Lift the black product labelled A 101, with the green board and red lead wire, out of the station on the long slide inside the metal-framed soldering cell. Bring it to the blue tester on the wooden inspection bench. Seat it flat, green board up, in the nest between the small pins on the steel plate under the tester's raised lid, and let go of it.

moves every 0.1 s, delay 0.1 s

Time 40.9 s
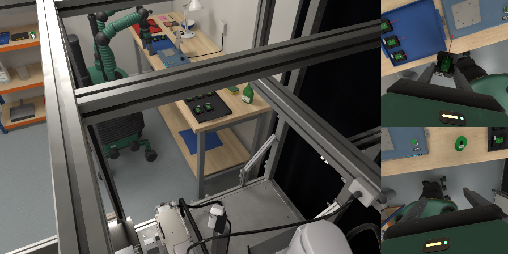C543 R422749705500600500545500411110e354711680 L405765812503600499485500401054e332713783

B515445453
B514451458
B513457464
B511465470
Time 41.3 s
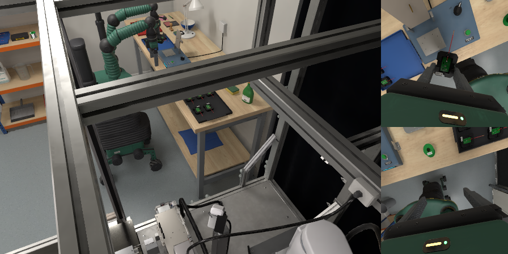C543 R435749674500600501533501406110e364711660 L432765783503600499473500404054e355713764

B508473477
B505482485
B502491493
hold
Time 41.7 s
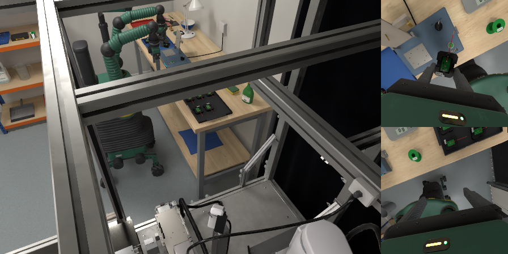C543 R438749662500600501528501404110e367711651 L441765771503600499468500405054e363713756

hold
hold
hold
hold
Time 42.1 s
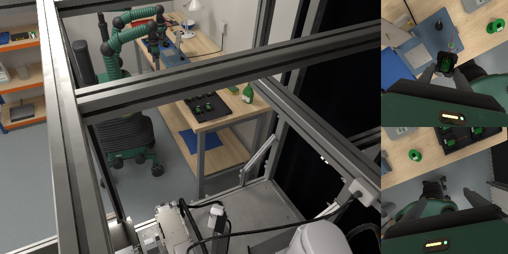C543 R438749664500600500528500404110e367711651 L440765773504600498468500405054e363713756

hold
hold
hold
L500503512500507500500
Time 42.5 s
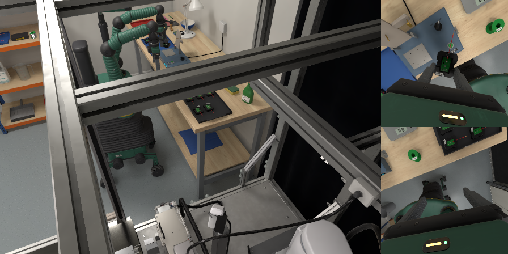C543 R438749663500600500528500404110e367711651 L440765772504600499468500405054e363713756

L500508524500515500500
L501511531500518500500
L501512532500518499500
L501513531500519499500
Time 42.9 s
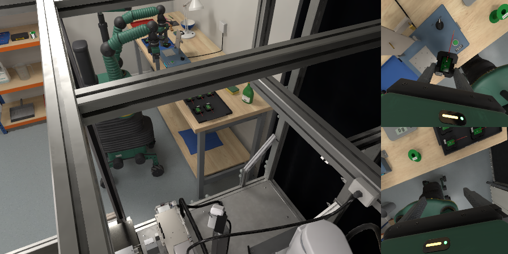C543 R438749663500600500528500404110e367711651 L441770783503600497446499416054e366714760

L501514529501519499500
L501515529501519500500
L502517528501519500500
L503519526500519500500
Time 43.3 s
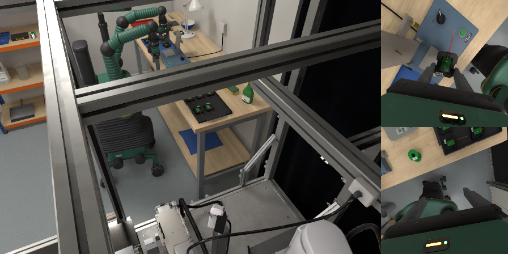C543 R438749663500600500528500404110e367711651 L442777796502600497425499434054e369717766

L503521525500519499500
L503523521500519499500
L503525518501518499500
L503524512501512500500
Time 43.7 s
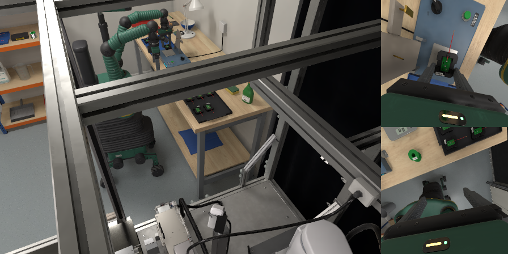C543 R438749663500600500528500404110e367711651 L443787805502600496410500457054e372720773

L503521507
L502512502
hold
hold
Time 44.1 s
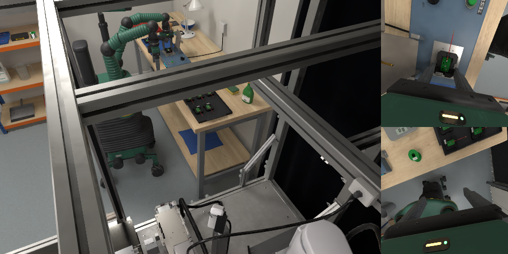C543 R438749663500600500528500404110e367711651 L445794807501600496408500461054e374721775

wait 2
L499498500
hold
L499500499500501499500
L500502499
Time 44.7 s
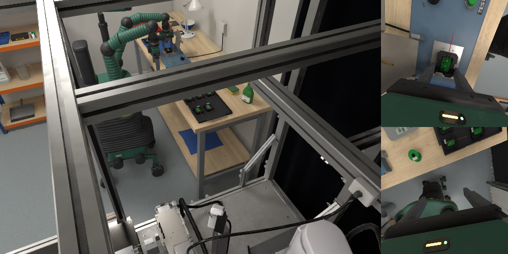C543 R438749663500600500528500404110e367711651 L444794807501600496408500461054e373721774

L500503499
L500504499
L500505499
L499504499
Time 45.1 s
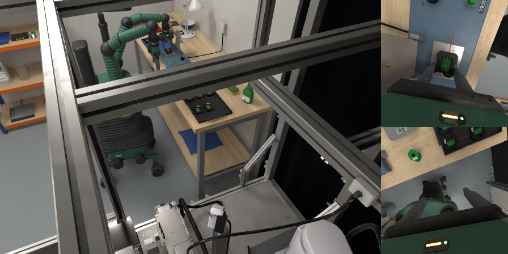C543 R438749663500600500528500404110e367711651 L445796807502600496408500461054e374721775

hold
L499500500
L499499500
hold
hold
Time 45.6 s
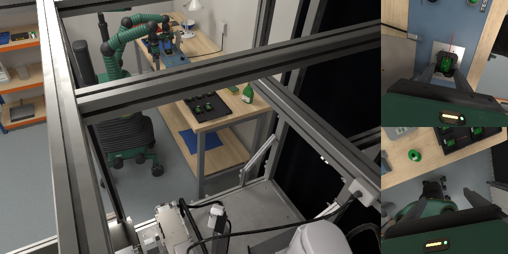C543 R438749663500600500528500404110e367711651 L445797807502600496408500461054e374721775

L499499500500500500518
hold
hold
hold
L499490499
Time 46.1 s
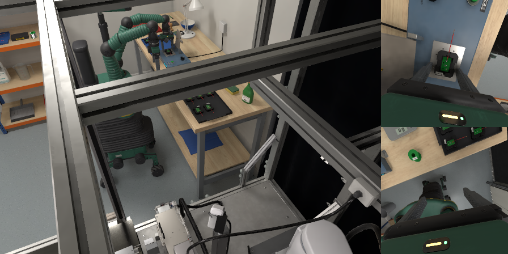C543 R438749663500600500528500404110e367711651 L445797807502600496408500461072e374721775

L497477498
L492463496500500500538
L486454494
L479450491
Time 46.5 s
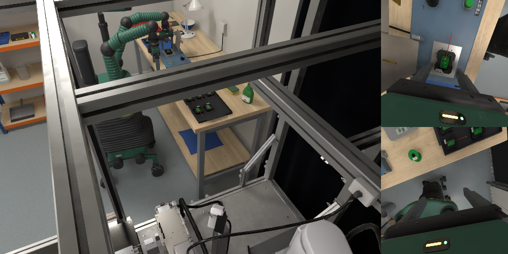C543 R438749663500600500528500404110e367711651 L443787807502600496408500461081e371719772

L473452488
L471458487
L472467488
L479478491
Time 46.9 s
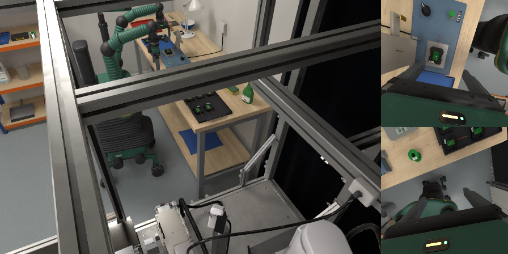C543 R438749663500600500528500404110e367711651 L432768802503600496408501461110e364715765

L489490495
L497497499
hold
hold
